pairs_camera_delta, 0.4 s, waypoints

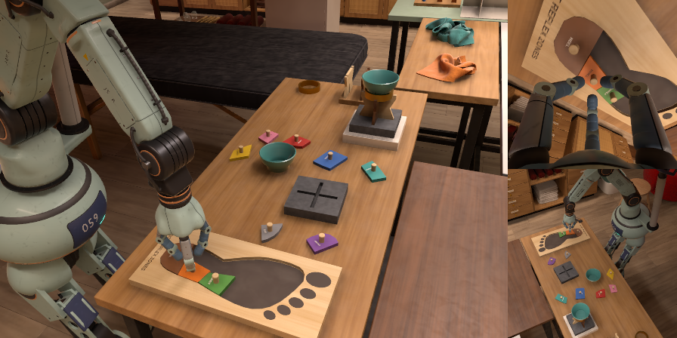R -132 177 897, 7 82 57, 96 10 -26, 28, tips 0 -22 146, 19 11 147, -19 11 147. Base. Camera 1570, -7 -81 -58

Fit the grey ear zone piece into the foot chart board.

position x=+10 y=-24 z=-7 rotation rx=-0.3 ry=-3.3 rz=-2.4 grip=+1 thumb thumb_x=+0 thumb_y=+0 thumb_z=+0 index index_x=+0 index_y=+0 index_z=+0 middle middle_x=+0 middle_y=+0 middle_z=-1
